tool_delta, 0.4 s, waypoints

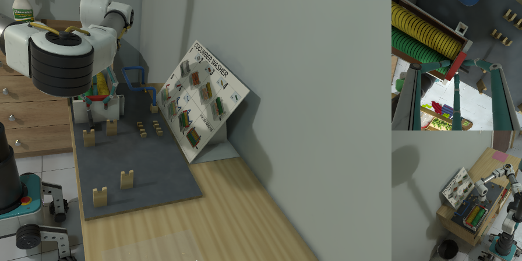R -253 528 876, -3 100 6, 38 7 -92, 40, tips 0 -26 199, 23 13 199, -23 13 200. Base. Camera 635, 9 57 82, 99 -16 0

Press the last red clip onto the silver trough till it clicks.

R498540488505501501494t500505500i496498500m505497500 B500500500
